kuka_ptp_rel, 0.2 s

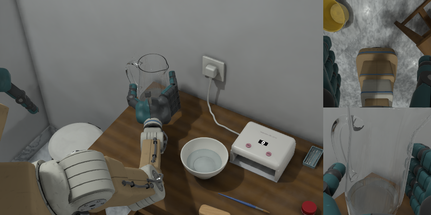R joints 25 24 41 26 22 84, 752 -514 101, 97 -23 0, -22 -97 10, 120, tips 0 -76 181, 43 70 184, 14 70 184, -14 70 184, -43 70 184. L joints 63 -9 59 4 -117 116, 620 -9 228, -1 0 -100, 0 -100 0, 156, tips 0 97 180, 43 -93 183, 14 -93 183, -14 -93 183, -43 -93 183. Torso joints 497. Camera -649 -286 1388, 70 -13 -70, -22 -98 -4

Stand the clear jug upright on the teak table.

R: PTP_REL {A1 -0.03, A2 0.01, A3 0.05, A4 0.04, A5 -0.01, A6 -0.02}
R: GRIP(150.4)
R: SET_thumb({thumb_x 0.0, thumb_y -10.0, thumb_z 0.2})
R: SET_index({index_x 0.0, index_y 9.1, index_z 0.2})
R: SET_middle({middle_x 0.0, middle_y 9.1, middle_z 0.2})
R: SET_ring({ring_x 0.0, ring_y 8.1, ring_z 0.2})
R: SET_little({little_x 0.0, little_y 7.1, little_z 0.2})
